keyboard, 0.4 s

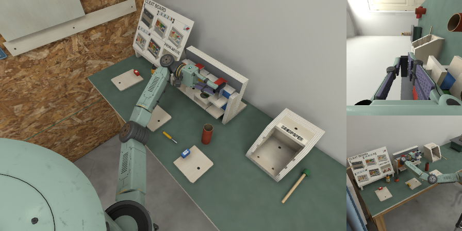R 145 544 562, 74 0 -67, -1 100 0, 17. Base. Camera 784, -2 79 62, 100 3 0

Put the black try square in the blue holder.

> a1 f25 x9
